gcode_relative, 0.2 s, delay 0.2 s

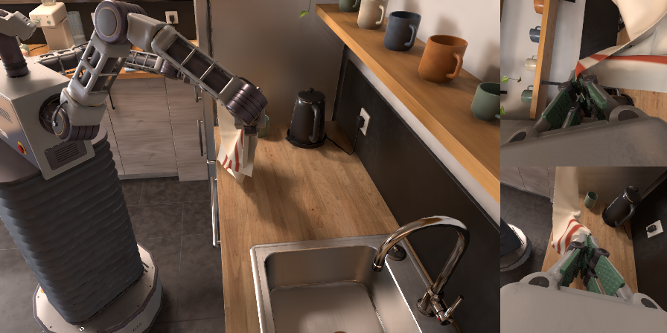R 349 -699 358, 61 41 -68, 62 -78 9, 2. L 550 -418 341, 28 -96 -9, -45 -5 -89, 2. Camera -359 -1255 898, 62 49 -61, 63 -78 1

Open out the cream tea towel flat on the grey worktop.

T1 G91 G1 X4.8 Y13.1 Z-36.9 A2.2 B-1.0 C-3.9 S0.0
T2 G91 G1 X1.1 Y-6.7 Z34.5 A1.7 B-5.6 C1.7 S0.0
